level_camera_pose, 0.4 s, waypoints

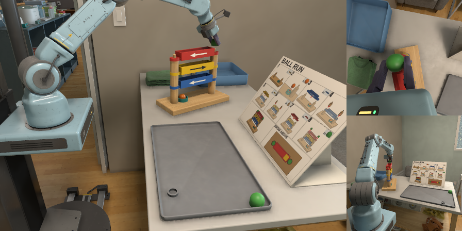R 199 218 1195, 49 82 31, 54 0 -84, 34. Base. Camera 496, 0 44 90, 100 0 0
R550554549549582531554500416034 B500500500

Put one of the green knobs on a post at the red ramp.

R550555548549582531554500416000
